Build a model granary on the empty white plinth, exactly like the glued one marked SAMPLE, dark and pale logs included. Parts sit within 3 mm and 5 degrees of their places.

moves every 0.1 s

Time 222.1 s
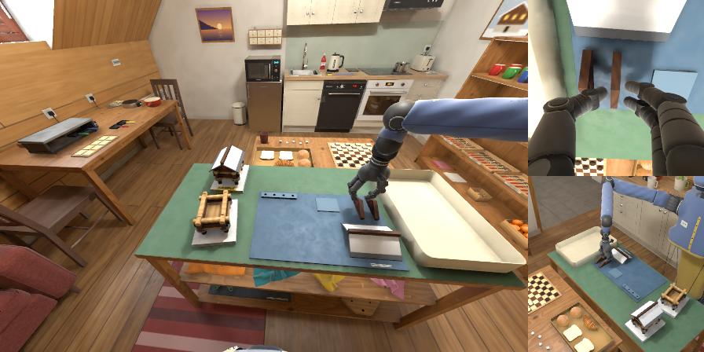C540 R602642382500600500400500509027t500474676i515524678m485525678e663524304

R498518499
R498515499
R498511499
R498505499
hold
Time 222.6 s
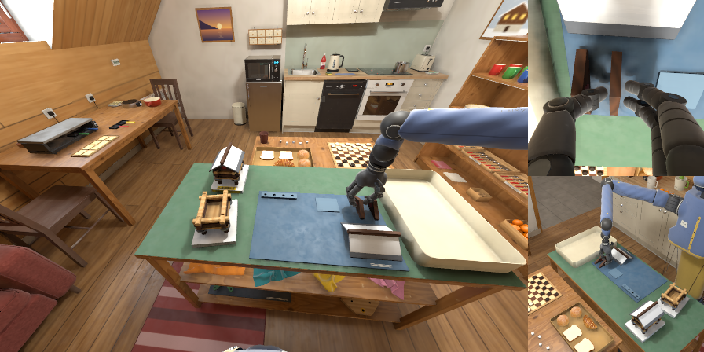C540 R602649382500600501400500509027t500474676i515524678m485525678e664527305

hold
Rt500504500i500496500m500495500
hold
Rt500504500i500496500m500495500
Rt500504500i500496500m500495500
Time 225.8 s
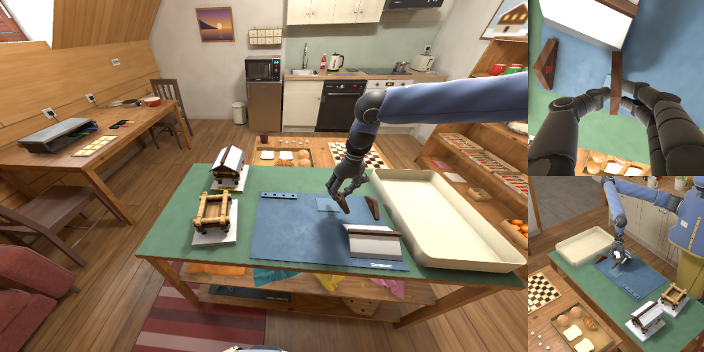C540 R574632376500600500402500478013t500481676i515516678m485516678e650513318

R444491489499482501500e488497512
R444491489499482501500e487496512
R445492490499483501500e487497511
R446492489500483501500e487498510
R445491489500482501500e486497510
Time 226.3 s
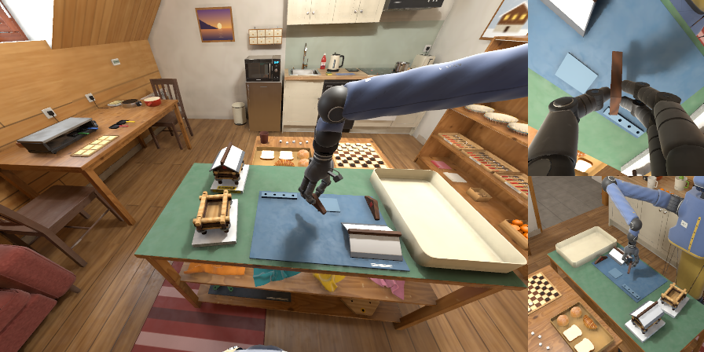C540 R542627369500600500417500445013t500481676i515516678m485516678e630506333

R445492489499482501500e484497511
R445492489499483501500e484497510
R446492489499483501500e484497509
R445492489500483501500e482497509
R446492490500483501500e482498508
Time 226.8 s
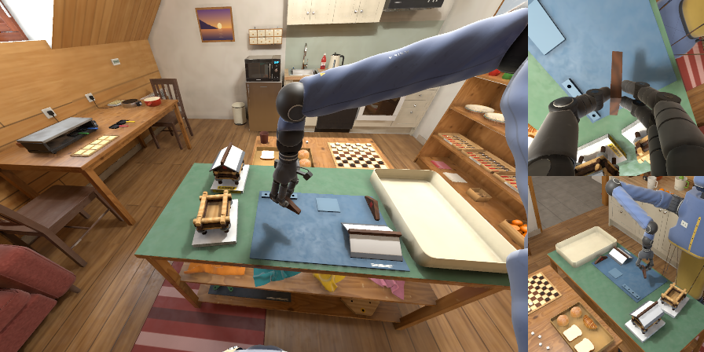C540 R512622363500600499439499421013t500481676i515516678m485516678e606500346

R446492489499482501500e481496507
R446493489499483501500e481496506
R445492489500483501500e480495505
R445492489500482501500e480496504
R445492489500482501500e480495503
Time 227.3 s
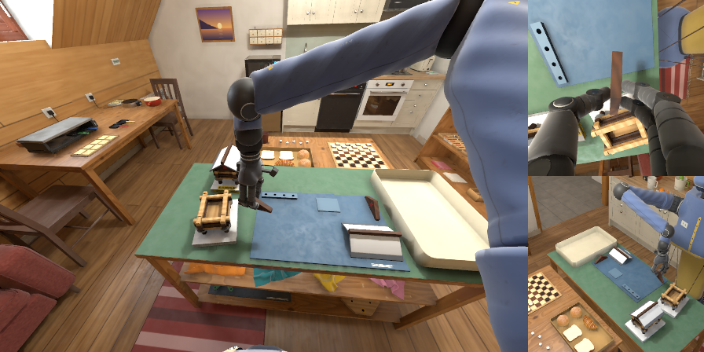C540 R483617357499600498469498405013t500481676i515516678m485516678e578496354

R446494490500483501500e480496503
R446495489500483501500e479496502
R446497489500483501500e481498502
R450500490500484501500e484501502
R458504492499487501500e490501501
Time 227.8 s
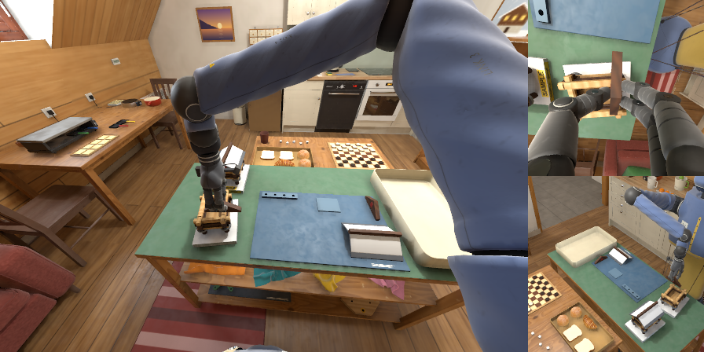C540 R455615352500600497500497400013t500481676i515516678m485516678e551494357

R468509494500491501500
R479512496500496501500
R490510497500499501500
hold
hold
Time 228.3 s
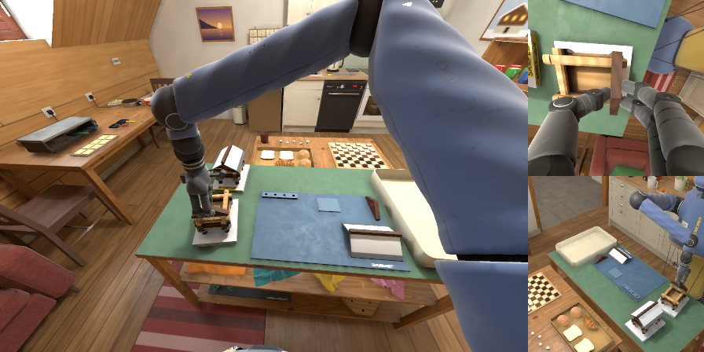C540 R446619350499600497508497400013t500481676i515516678m485516678e542496357

hold
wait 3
R499501500
hold
hold
R499503499
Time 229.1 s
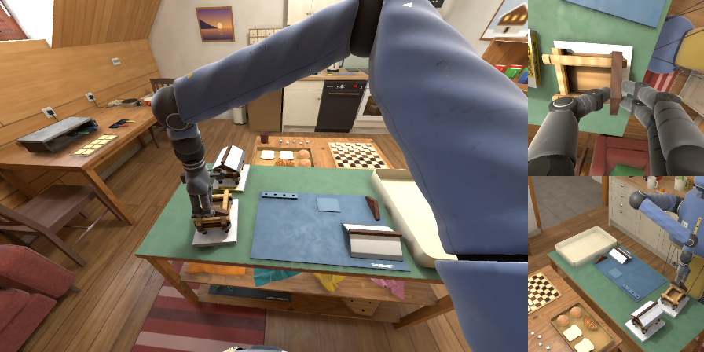C540 R446619350499600497508497400013t500481676i515516678m485516678e542496357

R499506499501500501500
R499508499
R499507500
R499507500
R499507500
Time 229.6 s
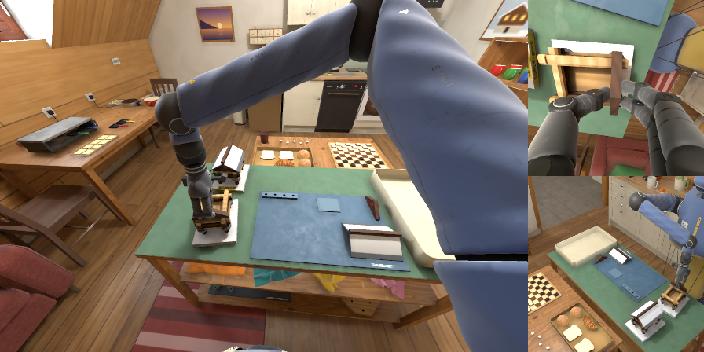C540 R446623350498600497508498400013t500481676i515516678m485516678e542498359

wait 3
Rt500510497i500493498m500493498
Rt500503499i500497499m500497499
Rt500499500i500501500m500501500
Rt500498500i500502500m500502500
Rt500497500i500503500m500503500
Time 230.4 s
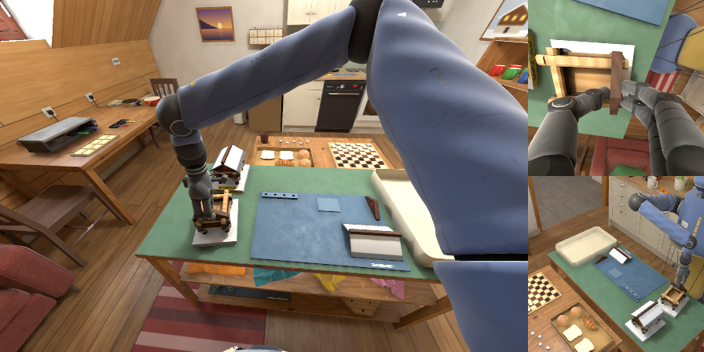C540 R446623350498600497508498400017t500479676i515518678m485518678e542499359

Rt500496500i500504500m500504500
Rt500495500i500505500m500505500
Rt500497500m500504500
Ri500503500m500503500
hold
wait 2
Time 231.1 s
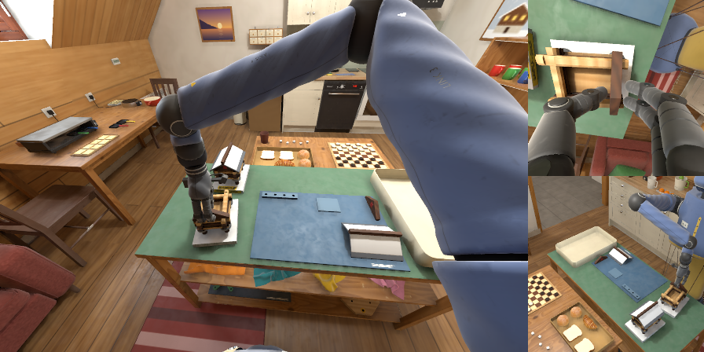C540 R446623350498600497508498400027t500474676i515524678m485524678e542499359

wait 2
R499498499
R499489499
R501480500500499500500
R515478503500495500500
R531483506500491500500e559481490
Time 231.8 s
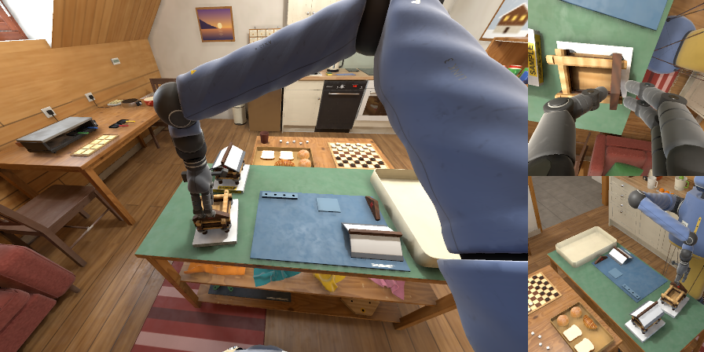C540 R449616350498600498511498401027t500474676i515524678m485524678e547494357

R544493508500488500500
R550502508500488500500
R553507509500488499500
R552508509500488499500e575500487
R552508509501487499500e575500484
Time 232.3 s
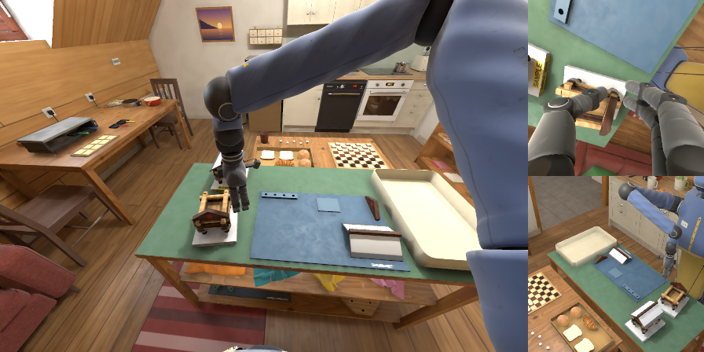C540 R473616355498600498531499405027t500474676i515524678m485524678e571491353

R552507508501487500500e575503481
R552508509500488500500e576505479
R552508509500488499500e573507477
R552508508501488499500e571508474
R552508508501488499500e571507471
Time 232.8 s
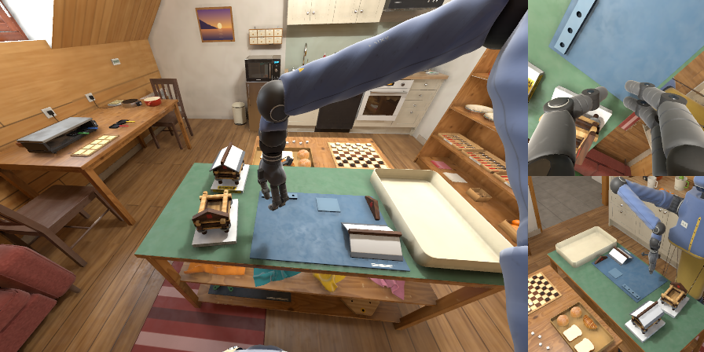C540 R504620360498600499555500416027t500474676i515524678m485524678e598492346

R552508509500488499500e570509469
R551508509500488499500e569512468
R552508509501488499500e568513465
R553508509501488499500e566513462
R552508509501488499500e563515461
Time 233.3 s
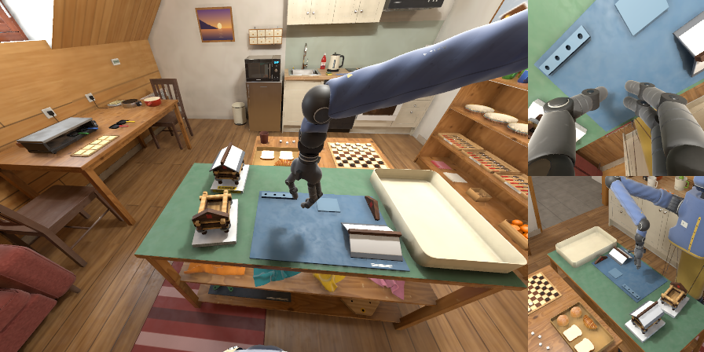C540 R533625365498600499573501431027t500474676i515524678m485524678e622495334

R552507509500488499500e561516460
R552507508500488499500e558516459
R552508508501488499500e555517458
R552508509501487499500e553518457
R552508509501487499500e549520458
